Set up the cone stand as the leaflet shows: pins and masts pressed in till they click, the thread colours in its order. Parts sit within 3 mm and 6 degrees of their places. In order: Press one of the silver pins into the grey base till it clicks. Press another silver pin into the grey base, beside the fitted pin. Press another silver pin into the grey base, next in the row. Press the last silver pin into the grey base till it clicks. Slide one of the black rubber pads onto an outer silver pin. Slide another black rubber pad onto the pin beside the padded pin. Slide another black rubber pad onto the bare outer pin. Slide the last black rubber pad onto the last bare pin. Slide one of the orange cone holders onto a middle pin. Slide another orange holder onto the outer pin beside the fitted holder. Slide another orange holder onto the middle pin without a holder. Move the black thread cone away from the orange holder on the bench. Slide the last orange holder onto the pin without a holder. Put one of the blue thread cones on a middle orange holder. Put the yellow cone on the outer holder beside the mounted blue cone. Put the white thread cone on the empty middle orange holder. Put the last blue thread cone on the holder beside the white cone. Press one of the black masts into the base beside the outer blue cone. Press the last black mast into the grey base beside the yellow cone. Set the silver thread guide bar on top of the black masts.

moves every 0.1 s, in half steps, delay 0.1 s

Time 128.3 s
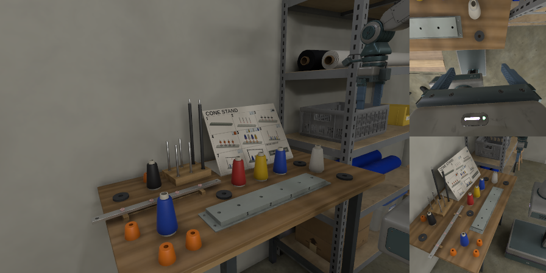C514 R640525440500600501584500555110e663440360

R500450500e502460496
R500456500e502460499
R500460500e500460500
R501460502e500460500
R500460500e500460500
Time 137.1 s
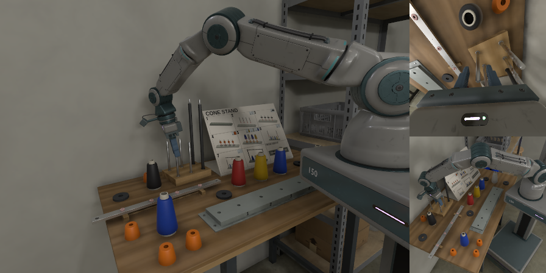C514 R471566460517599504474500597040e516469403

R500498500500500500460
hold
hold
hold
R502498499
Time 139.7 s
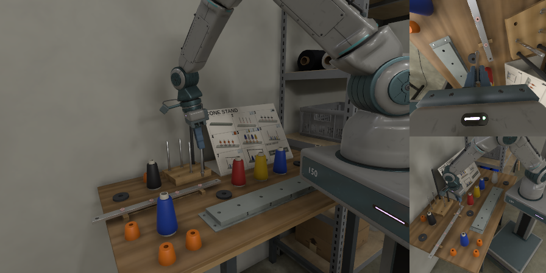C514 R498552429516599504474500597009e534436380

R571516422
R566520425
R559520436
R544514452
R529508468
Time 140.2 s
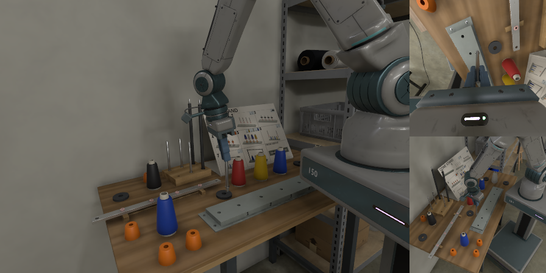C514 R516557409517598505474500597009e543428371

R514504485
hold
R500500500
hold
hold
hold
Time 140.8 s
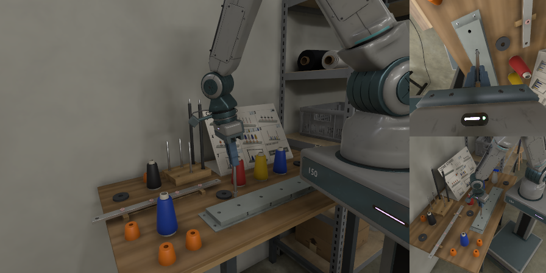C514 R520558405517598504474500597009e545427370

hold
R506506501
R510512500
R510518500
R510520500
R507518500
R504514499
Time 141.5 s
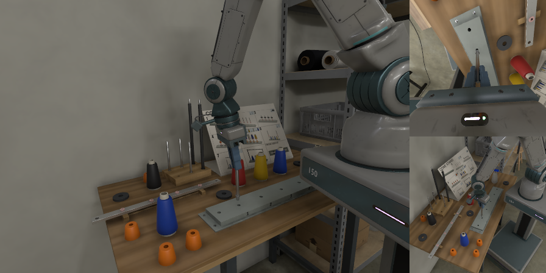C514 R522562405517598504474500597009e543428371

R502510499
R500508500
R500512500
R500514500
R500508500
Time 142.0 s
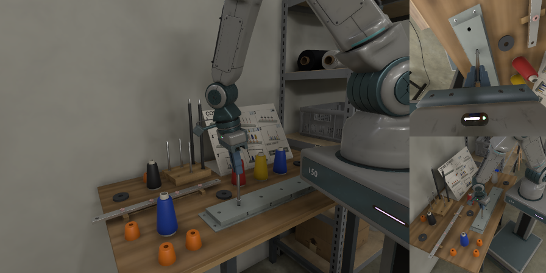C514 R523565405517598504474500597009e540430372

hold
hold
R502506499
R502512499
R502516499500500500500
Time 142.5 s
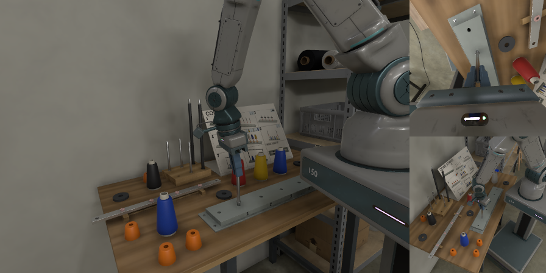C514 R523567405517599505474500597009e539431372

R503516500
R503516500500500500500
R502516499
hold
hold
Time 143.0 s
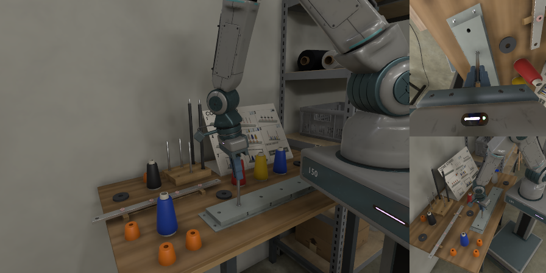C514 R523569405516599505474500597009e538432373

R502502499
R503496500
hold
hold
R500494500
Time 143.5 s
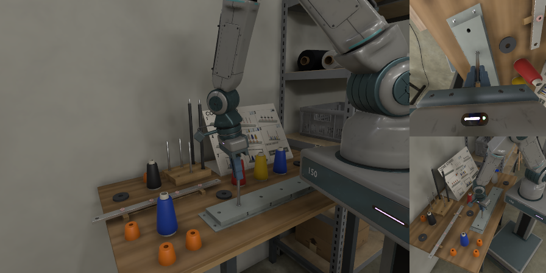C514 R523569405516599505474499597009e538432373

hold
hold
hold
R502496499500500500531
hold
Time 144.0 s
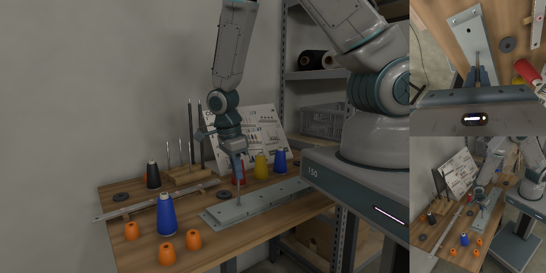C514 R523569405516599505474500597009e538432373

hold
hold
R498492501
R497476500
R486460498
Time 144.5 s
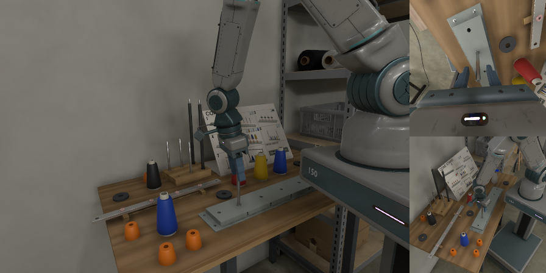C514 R523568405516599505474500597040e539431373

R472446499500502500500
R457442510500506500500
R450442530500510500500
R445450554500514497500e492506506
R446464575500518497500e472520519
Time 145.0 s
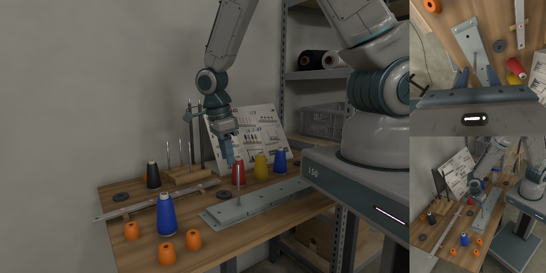C514 R515554407516599504478500598040e545427370

R449478586500522497500e458530531
R451486592500522497500
R451492592501522494500
R451496592501522492500
R448502591501522492500
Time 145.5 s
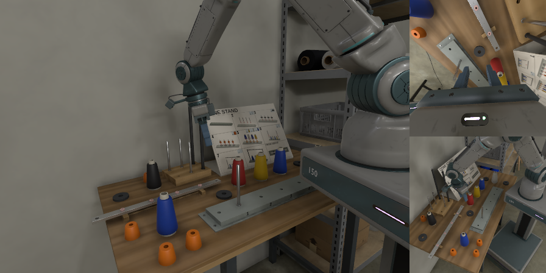C514 R501547430520598501497500600040e535435379

R448504591500522493500
R450508590499520496500
R451512592500518497500
R454516589500516500500
R460518583501514502500
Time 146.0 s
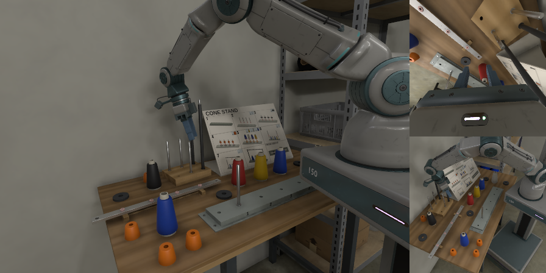C514 R487549454527596496517500599040e522454396

R469516566500512503500
R478514541500508503500
R488508521
R496504508
hold
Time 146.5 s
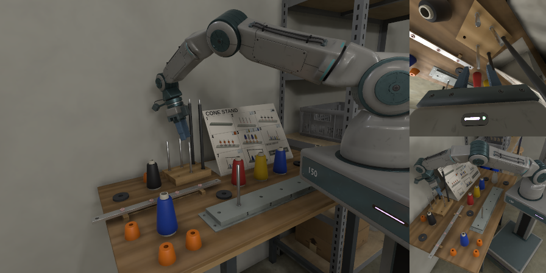C514 R480552469525597493526500597040e519469410

R500500500
hold
hold
R502508499
R506516498
R510528497e492508493
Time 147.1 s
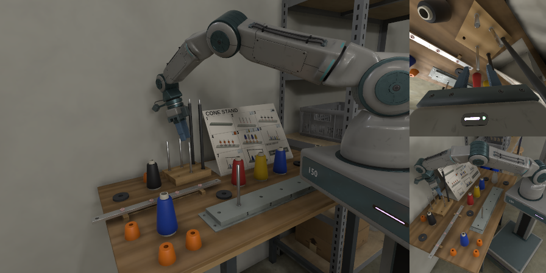C514 R480554470525597493526500597040e519469410

R512536496
R512542496
R510540497
R509532498
R506522498
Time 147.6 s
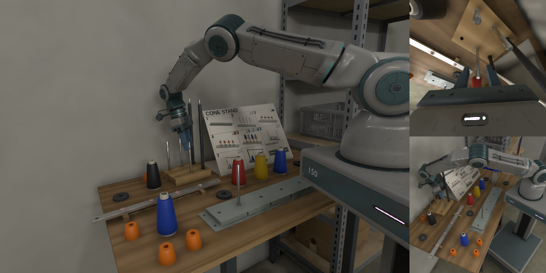C514 R483563469525597493526500597040e518472409

R503510500
hold
R500500500
R499500498500502500460
hold
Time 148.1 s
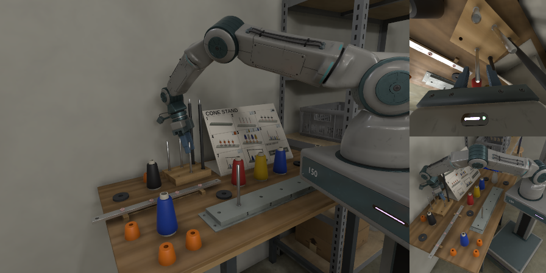C514 R484566469525597493526500597037e517473409

R500500500500500500500
hold
R502494499
R500486500
R500472500
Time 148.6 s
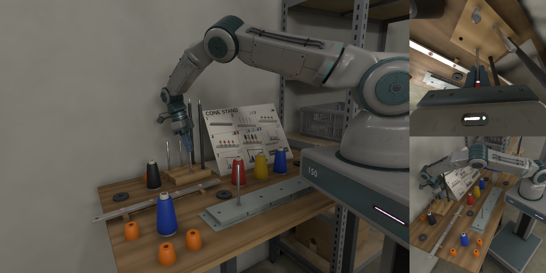C514 R484565469525597493526500597009e517472409

R500458500
R500454500
R500460500
R501476502
hold
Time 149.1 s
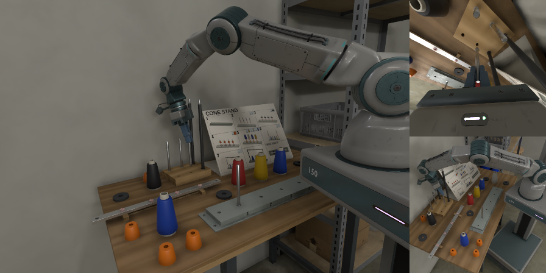C514 R484555469525597493526500597009e519467408

hold
hold
R502498483
R505496464
R520490437
